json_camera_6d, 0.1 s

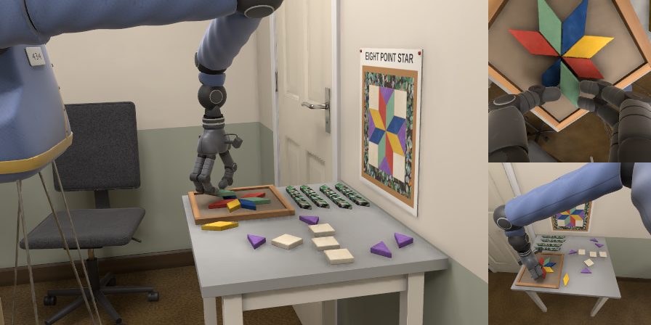R -75 78 1477, 4 97 23, -57 21 -79, 27, tips 0 -25 159, 15 24 160, -15 24 160. Base. Camera 446, -4 -97 -22
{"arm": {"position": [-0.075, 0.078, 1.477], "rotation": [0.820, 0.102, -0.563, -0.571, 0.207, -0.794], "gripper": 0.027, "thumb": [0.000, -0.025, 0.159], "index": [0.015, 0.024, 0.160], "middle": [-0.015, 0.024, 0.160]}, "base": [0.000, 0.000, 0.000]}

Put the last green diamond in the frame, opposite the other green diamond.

{"arm": {"position": [-0.075, 0.087, 1.479], "rotation": [0.825, 0.102, -0.556, -0.564, 0.208, -0.799], "gripper": 0.012, "thumb": [0.000, -0.021, 0.156], "index": [0.015, 0.021, 0.158], "middle": [-0.015, 0.020, 0.158]}, "base": [0.000, 0.000, 0.000]}
